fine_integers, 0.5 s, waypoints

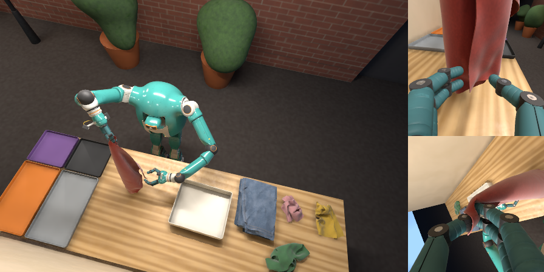R 497 -42 1468, 45 51 -73, -41 -61 -68, 0, tips 0 -3 144, 12 3 148, -12 1 147. L 503 62 989, 8 -95 -30, -100 -8 -1, 39, tips 0 29 145, 12 -28 147, -12 -28 147. Base. Camera 925 463 2483, -48 -5 -87, -21 98 5
49695,-4181,146795,-23062,7535,-3818,0,0,-259,14367,1151,291,14803,-1151,71,14718,50336,6185,98900,14989,-13894,11009,3928,0,2879,14542,1152,-2760,14678,-1151,-2759,14666,0,0,0

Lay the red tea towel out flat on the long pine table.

49685,-4184,146805,-23056,7539,-3815,0,0,1971,12948,1151,-2052,13411,-1151,-1976,13476,50429,4018,98476,14915,-13946,10955,3978,0,2845,14536,1152,-2797,14686,-1152,-2731,14700,9,1,0
